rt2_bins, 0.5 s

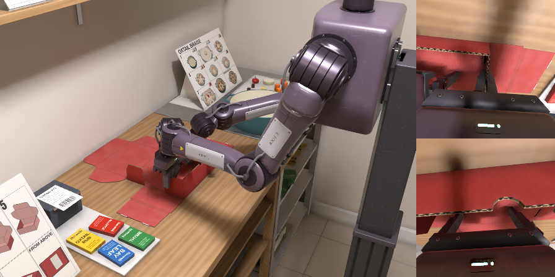R 554 -20 18, 39 0 -92, 1 100 0, 105. L 530 116 43, 10 0 -100, 0 100 0, 2. Base. Camera -135 1123 885, 40 -78 -49, -88 -47 2

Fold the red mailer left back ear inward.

0 128 128 128 128 128 128 11 128 128 128 128 128 128 168 128 128 128
